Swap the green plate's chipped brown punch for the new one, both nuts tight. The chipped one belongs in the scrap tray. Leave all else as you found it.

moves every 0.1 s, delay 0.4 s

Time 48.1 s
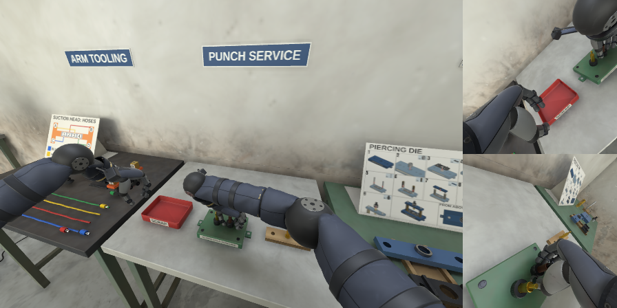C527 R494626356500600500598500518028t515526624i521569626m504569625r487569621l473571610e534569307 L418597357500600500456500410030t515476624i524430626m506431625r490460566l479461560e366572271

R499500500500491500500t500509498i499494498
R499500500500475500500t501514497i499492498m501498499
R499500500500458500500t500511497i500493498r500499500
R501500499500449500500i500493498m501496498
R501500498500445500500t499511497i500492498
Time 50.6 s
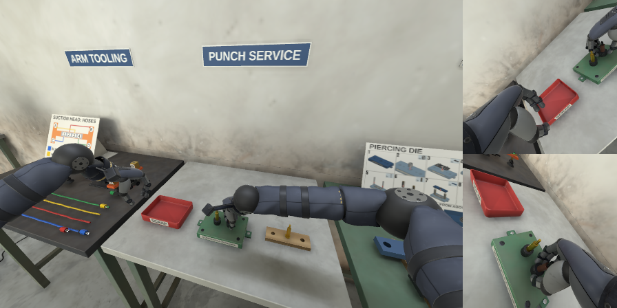C527 R494626356500600500480500598024t516527624i521566626m504567625r487559622l473562610e574562306 L418597357500600500456500410030t515476624i524430626m506431625r490460566l479461560e366572271

R500501499499555499500
R500500499499550500500t500501500
R500500499499533500500t499501500i500501500r500506500l500506500
R500500499500513499500t499500500r500507500
Ri499501500
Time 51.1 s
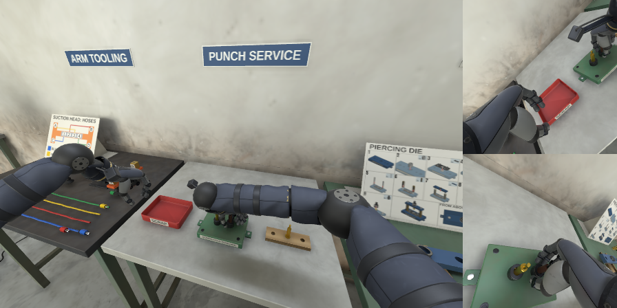C527 R494626357499600501578500563028t517525624i522567626m504569625r487562622l473565610e548566309 L418597357500600500456500410030t515476624i524430626m506431625r490460566l479461560e366572271

Rm500499500
hold
hold
Rt499504501i500494500m500495500r500495500l500495500
R500500500500499501500m500495500
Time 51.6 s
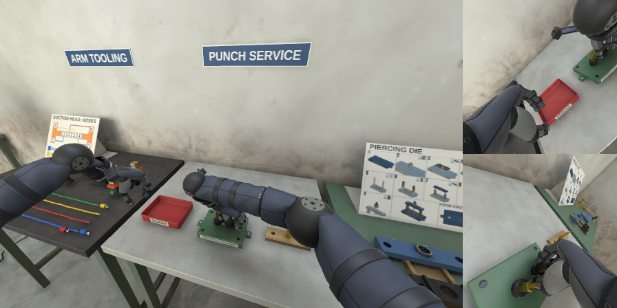C527 R494626356500600500598500517028t516526624i522568626m504569625r487568622l473570610e534569307 L418597357500600500456500410030t515476624i524430626m506431625r490460566l479461560e366572271

Rt499505500i500494500m500495500r500495500l500495500
R500499500500498500500t500501500i500499500m500494500r500495500l500494500
R500500500500496500500t500507498i500495498m500499499r500494500l500494500
R500500500500491500500t501512497i500493498m501498499
R499500500500475500500i500493498
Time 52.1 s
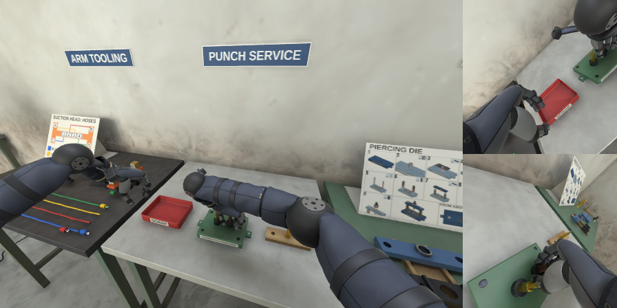C527 R494626357499600500598500518022t515528625i521565626m504564626r487564622l472566610e535569307 L418597357500600500456500410030t515476624i524430626m506431625r490460566l479461560e366572271

R500500500500459500500m501497499
R500499500500449500500t501511497i499492498m500496498
R500500500500445500500i499493498
R500500499500443500500t501513496
R500500499500443500500t501515496i500492498
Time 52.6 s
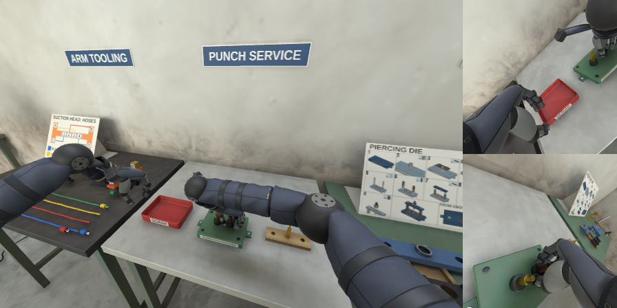C527 R494626357500600500589500545020t515529625i521564626m504564626r487558622l472560610e540567308 L418597357500600500456500410030t515476624i524430626m506431625r490460566l479461560e366572271

R500500499500443501500
R501500499499444501500i500491497m501496499e544502490
R501500500499448501500
R500500500500455501500i499490497e522496493 Le500501500
R500500500501472501500
